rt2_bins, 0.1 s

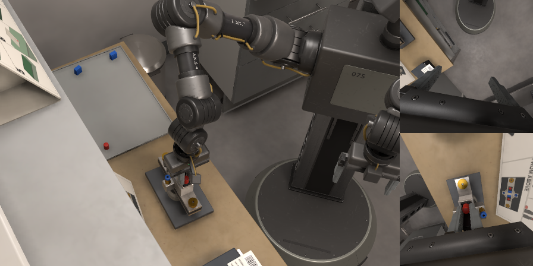R 446 -441 143, 0 1 -100, 68 -73 -1, 16. L 457 -19 342, 0 0 -100, 0 100 0, 110. Base. Camera 1225 -267 1502, -56 -11 -82, -25 97 5

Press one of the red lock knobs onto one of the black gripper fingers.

0 128 128 128 128 128 128 186 128 128 128 128 128 128 0 128 128 128
